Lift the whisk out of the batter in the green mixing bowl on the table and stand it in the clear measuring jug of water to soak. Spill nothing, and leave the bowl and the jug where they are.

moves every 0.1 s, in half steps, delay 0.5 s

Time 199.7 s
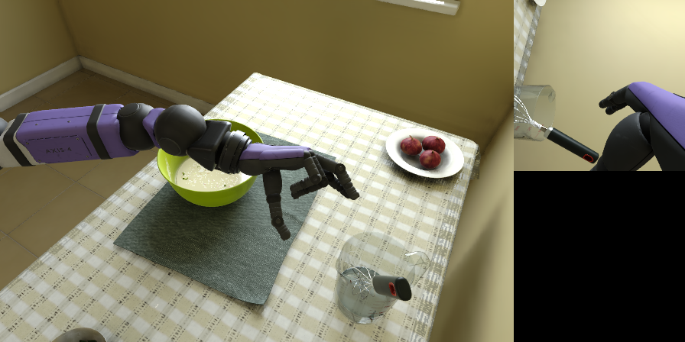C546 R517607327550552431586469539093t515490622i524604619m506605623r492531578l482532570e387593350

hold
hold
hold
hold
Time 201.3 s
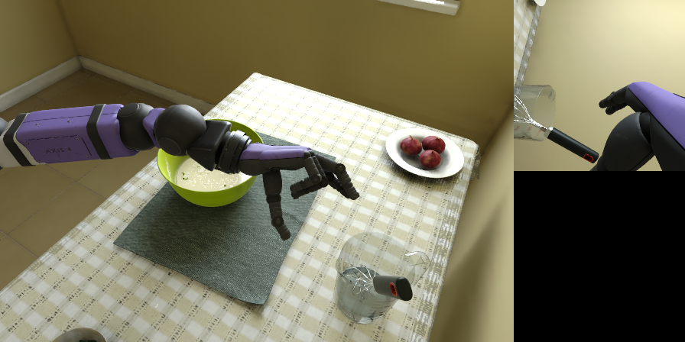C546 R517607327550552431586469539093t515490622i524604619m506605623r492531578l482532570e387593350

hold
hold
hold
hold
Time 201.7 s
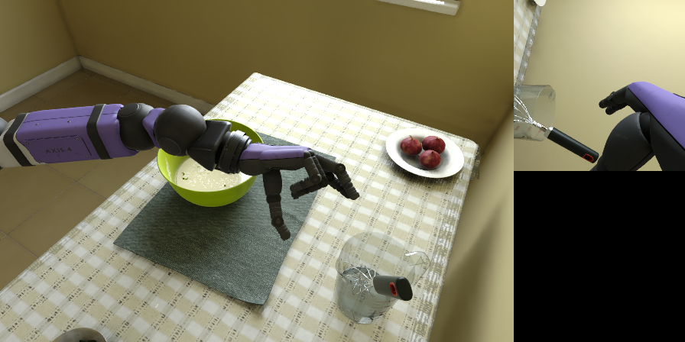C546 R517607327550552431586469539093t515490622i524604619m506605623r492531578l482532570e387593350

hold
hold
hold
hold
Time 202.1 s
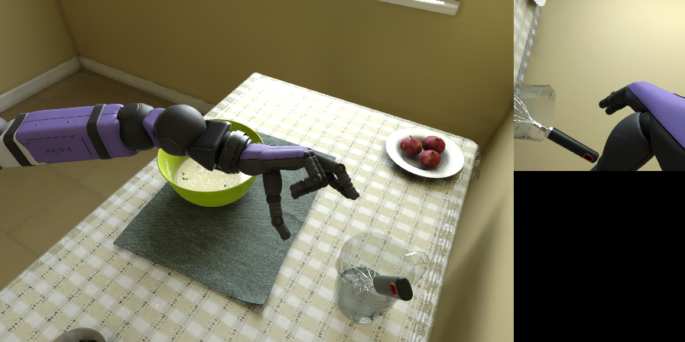C546 R517607327550552431586469539093t515490622i524604619m506605623r492531578l482532570e387593350

hold
hold
hold
hold
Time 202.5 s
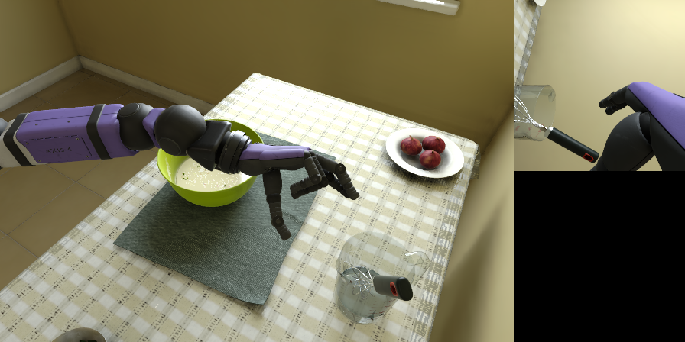C546 R517607327550552431586469539093t515490622i524604619m506605623r492531578l482532570e387593350

hold
hold
hold
hold
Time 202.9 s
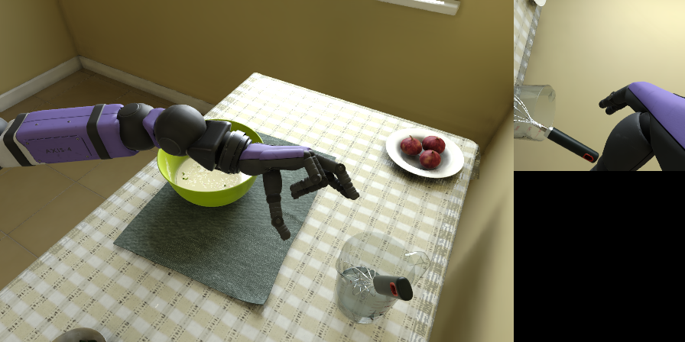C546 R517607327550552431586469539093t515490622i524604619m506605623r492531578l482532570e387593350

hold
hold
hold
hold
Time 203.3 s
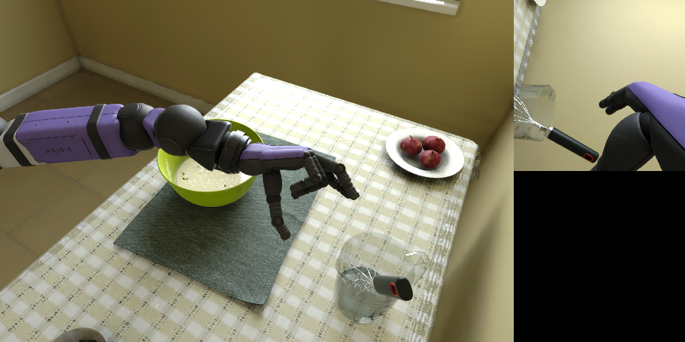C546 R517607327550552431586469539093t515490622i524604619m506605623r492531578l482532570e387593350

hold
hold
hold
hold
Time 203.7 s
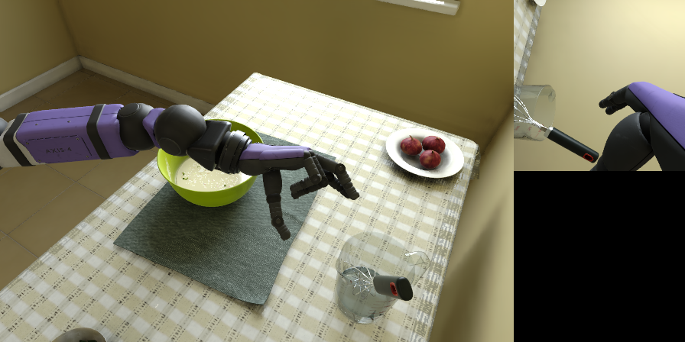C546 R517607327550552431586469539093t515490622i524604619m506605623r492531578l482532570e387593350

hold
hold
hold
hold
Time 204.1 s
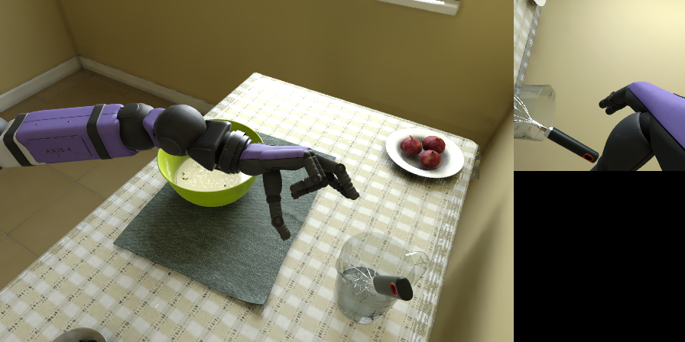C546 R517607327550552431586469539093t515490622i524604619m506605623r492531578l482532570e387593350

hold
hold
hold
hold
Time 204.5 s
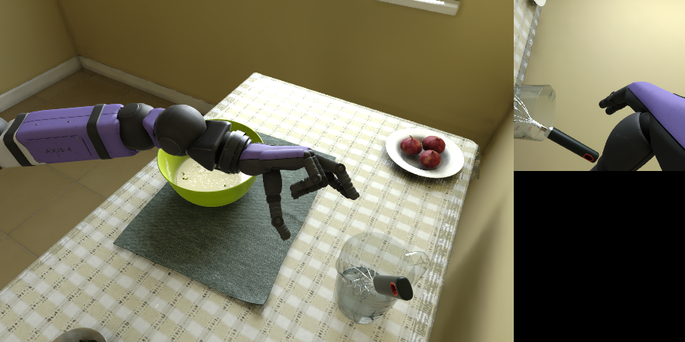C546 R517607327550552431586469539093t515490622i524604619m506605623r492531578l482532570e387593350

done
